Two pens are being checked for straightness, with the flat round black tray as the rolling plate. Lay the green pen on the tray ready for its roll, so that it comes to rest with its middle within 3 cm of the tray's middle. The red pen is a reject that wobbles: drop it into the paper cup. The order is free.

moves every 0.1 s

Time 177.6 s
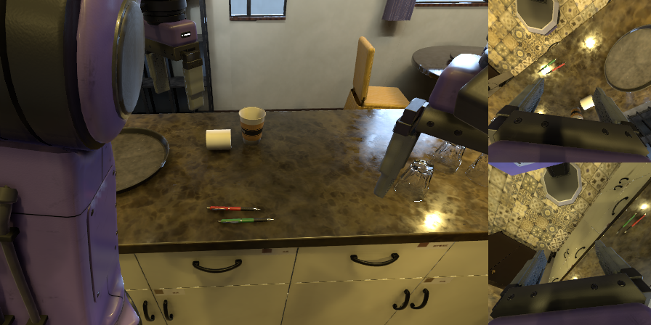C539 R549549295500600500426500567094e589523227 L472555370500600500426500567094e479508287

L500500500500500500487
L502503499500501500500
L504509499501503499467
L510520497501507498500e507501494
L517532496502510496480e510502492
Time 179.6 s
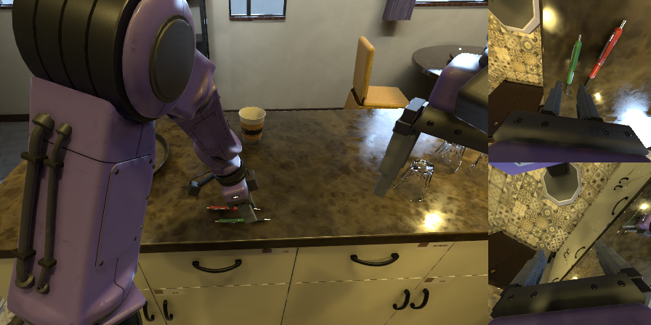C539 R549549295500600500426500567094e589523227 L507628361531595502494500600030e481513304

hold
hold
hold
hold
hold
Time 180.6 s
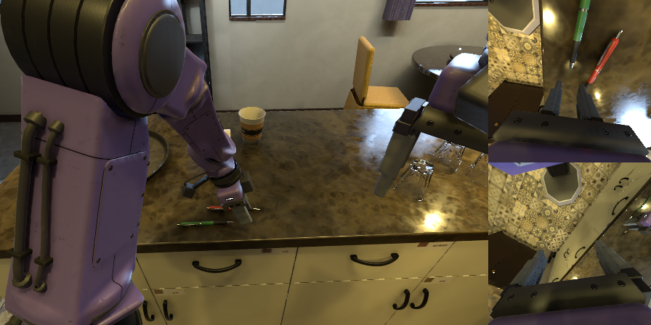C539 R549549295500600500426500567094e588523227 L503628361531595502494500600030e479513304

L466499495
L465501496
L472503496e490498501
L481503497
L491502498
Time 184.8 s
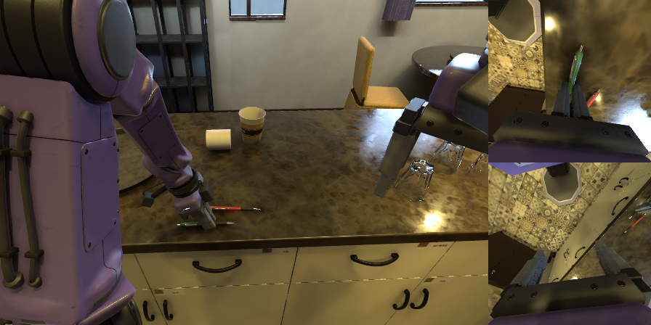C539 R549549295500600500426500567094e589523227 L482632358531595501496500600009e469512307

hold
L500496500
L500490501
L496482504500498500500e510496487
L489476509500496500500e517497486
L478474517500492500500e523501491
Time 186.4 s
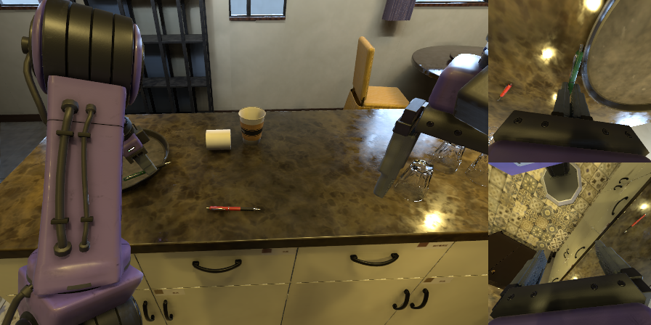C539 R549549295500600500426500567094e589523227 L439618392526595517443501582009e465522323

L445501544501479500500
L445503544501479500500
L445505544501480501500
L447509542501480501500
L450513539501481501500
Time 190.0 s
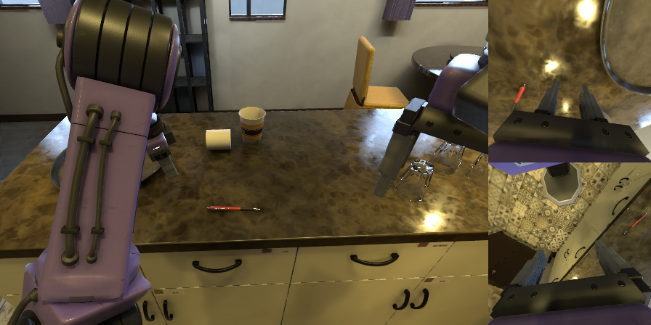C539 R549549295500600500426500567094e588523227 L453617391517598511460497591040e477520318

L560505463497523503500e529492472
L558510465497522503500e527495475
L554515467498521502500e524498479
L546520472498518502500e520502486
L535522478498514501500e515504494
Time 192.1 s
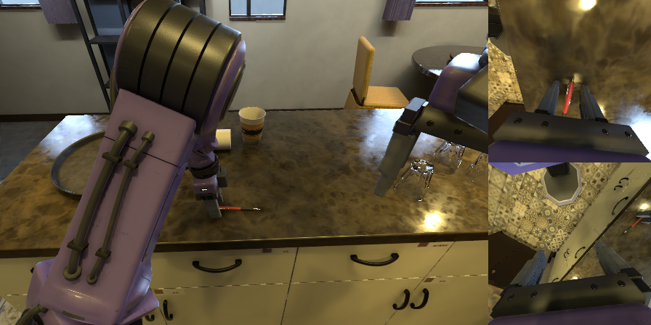C539 R549549295500600500426500567094e588523227 L485633370514599499502500600040e491520311

hold
hold
hold
hold
hold
L500495500
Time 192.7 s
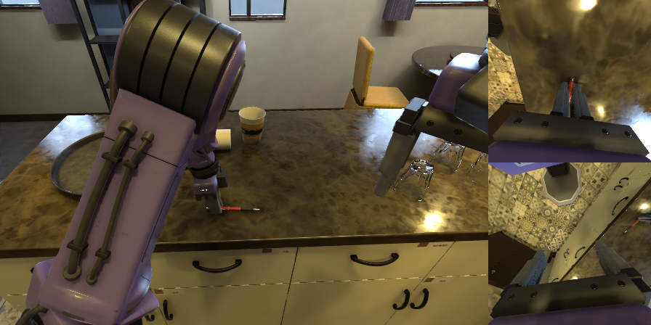C539 R549549295500600500426500567094e588523227 L485633370514599499503500600011e491520311

L500489501501501500500
L500479504501501501500
L501472508502503503500e508496485
L504468517504505507500
L506468526506507511500
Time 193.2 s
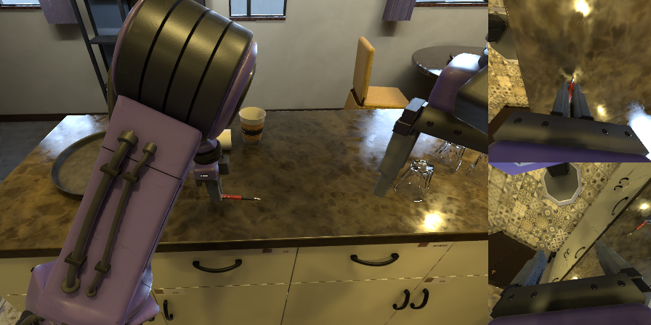C539 R549549295500600500426500567094e589523227 L486622374509600502507497600011e493519306

L508471535508509514500
L508472541509511516500
L509472544510512518500
L509468545511512518500e515512503
L509465545511512518500e507508505
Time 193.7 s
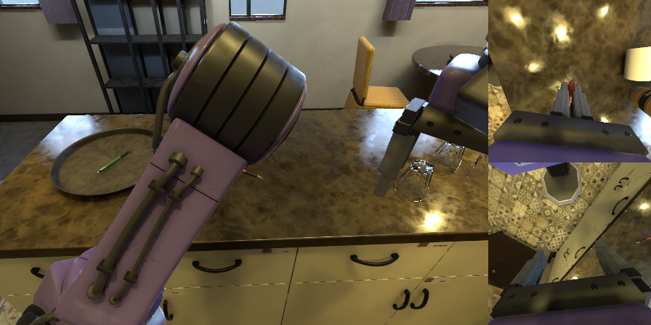C539 R549549295500600500426500567094e589523227 L489611390487598514523489597011e502524305

L509462545511512518500e505508507
L509460545511512518500e510512508
L510460545511512518500
L510459546511513518500
L511460545511513518500
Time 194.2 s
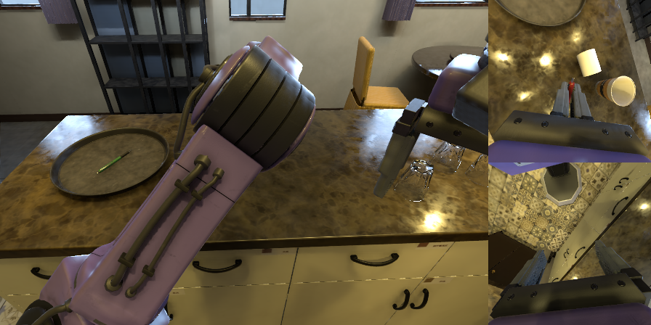C539 R549549295500600500426500567094e589524227 L493593410466588533544484588011e505529309

L510459545511513518500
L510459545511512518500
L510458546511512518500
L511459546511512518500
L512465546511513518500
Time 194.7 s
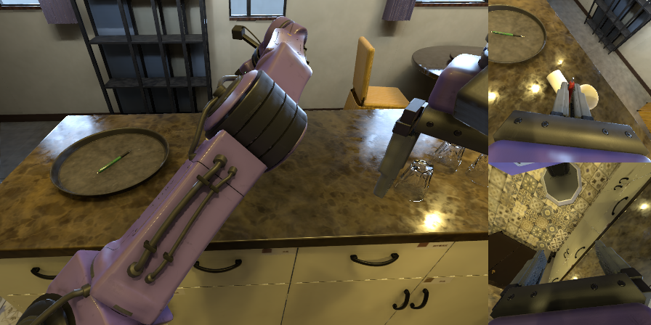C539 R549549295500600500426500567094e589523227 L498573432451568555565487574011e506538319

L511474546512513518500
L511487546512513517500
L512498545511513517500
L512507542510512516500
L510512537509511515500
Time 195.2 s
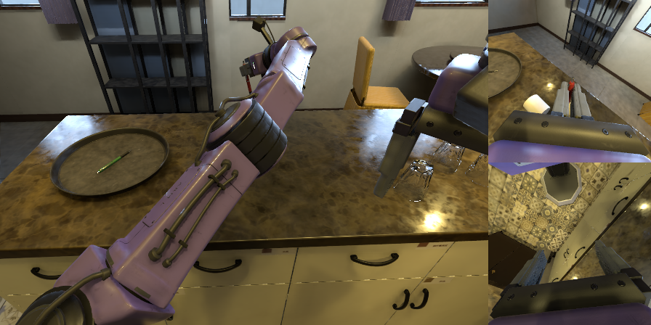C539 R549549295500600500426500567094e589524227 L503570451448544573580496560011e504552331

L507511529507508511500
L505508519505506508500
L502504510
hold
hold
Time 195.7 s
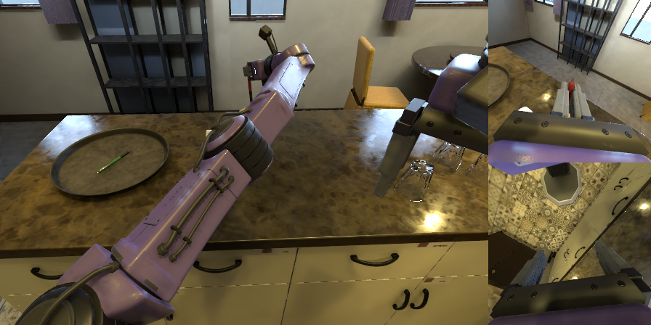C539 R549549295500600500426500567094e589523227 L505572457449535579584500554011e501562337

L500500500
hold
hold
L500504499
L500508499
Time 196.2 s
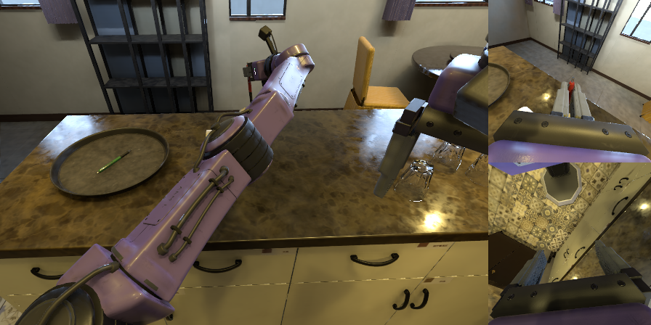C539 R549549295500600500426500567094e589523227 L505573458450536579584500554011e500562337

L501515498
L502523497
L502532496
L502538496
L502541496e515517492
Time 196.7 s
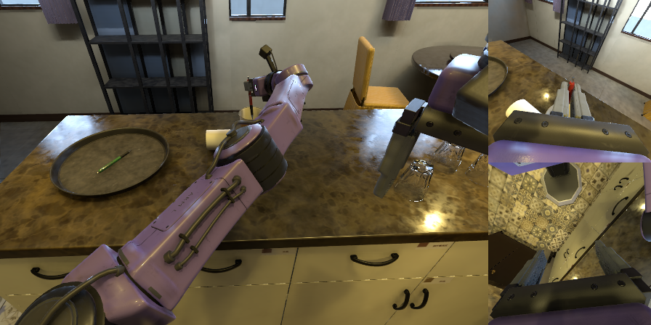C539 R549549295500600500426500567094e589523227 L506585456450535579584500554011e506563334

L502541496e512518493
L503537495
L502532496
L502524497
L500516498
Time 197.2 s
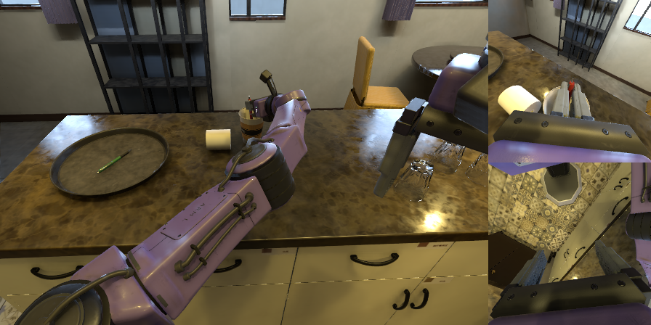C539 R549549295500600500426500567094e588523227 L507600455449535579584500554011e510570332

L500508499
hold
hold
hold
L500499500500500500519
hold
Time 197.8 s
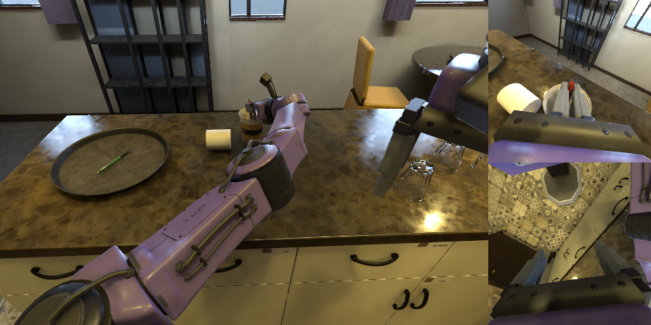C539 R549549295500600500426500567094e589523227 L507601455450536579584500554025e510571332

hold
hold
L501498499
L502494497
L504487494500500500503
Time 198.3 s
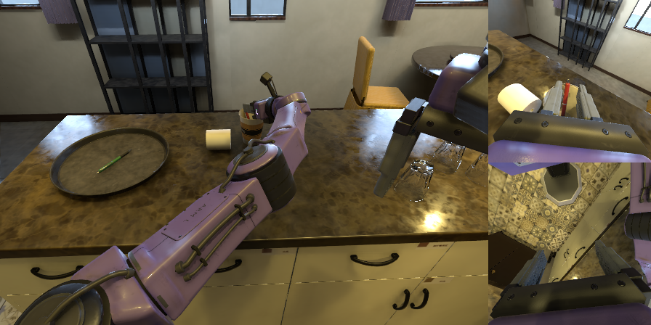C539 R549549295500600500426500567094e589523227 L507600454450536579584500554033e510570331

L505478489
L506470482500500500521
L506463475
L505462468500500500529
L503465464
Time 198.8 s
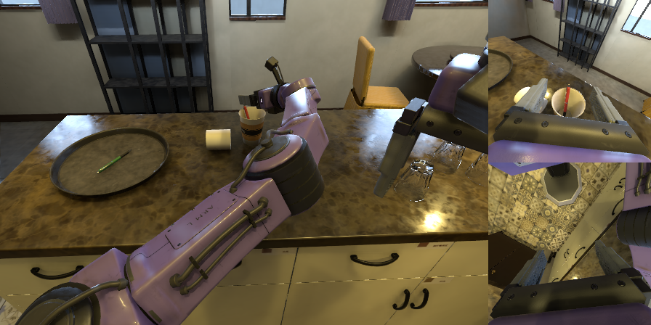C539 R549549295500600500426500567094e588523227 L510586445450535579585500553083e517560322

L500474469
L499486482e501477484
Le491479499
Le484478508
L500501501e482478509
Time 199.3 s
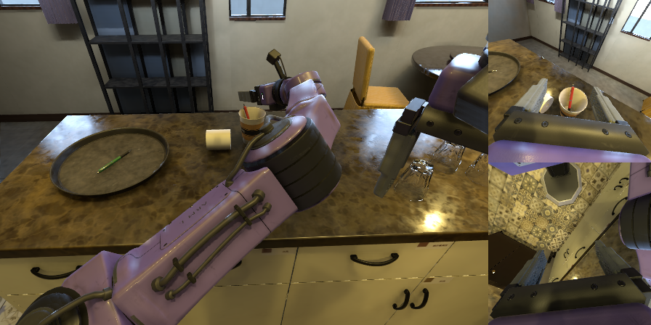C539 R549549295500600500426500567094e589523227 L509581439450536579584500554083e517549315

Le480479510
Le479480511
L500499499500500500511e478482512
L500497496e482483507
L499495492e488484500
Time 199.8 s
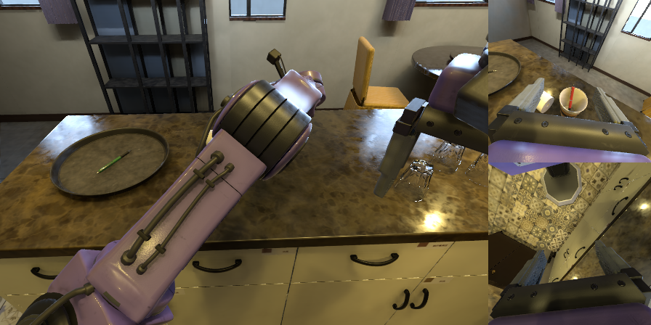C539 R549549295500600500426500567094e589523227 L510581438450536579584500554094e508541319

L500494492
hold
hold
hold
L499500500
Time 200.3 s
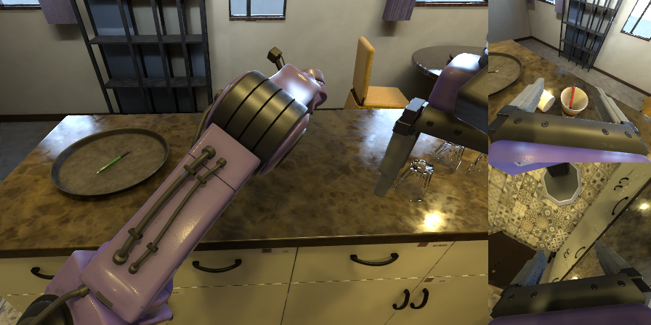C539 R549549295500600500426500567094e588523227 L510580436450536579584500554094e507538318

L499500500
hold
hold
hold
hold
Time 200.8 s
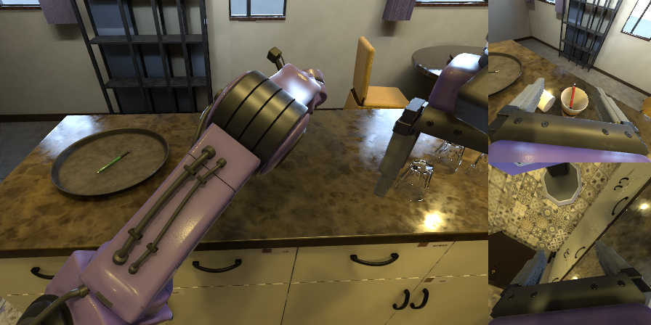C539 R549549295500600500426500567094e588523227 L510579436450536579584500554094e507538318

hold
hold
hold
hold
hold
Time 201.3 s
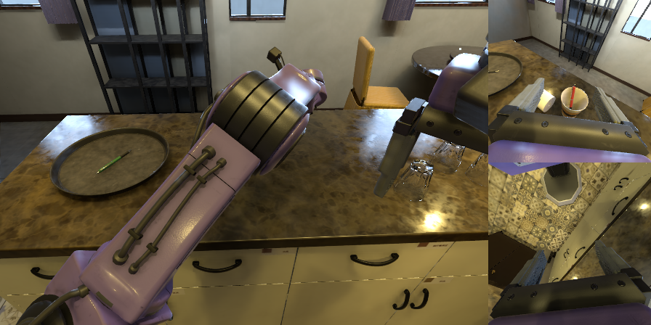C539 R549549295500600500426500567094e589523227 L510580436450536579584500554094e507538318

done
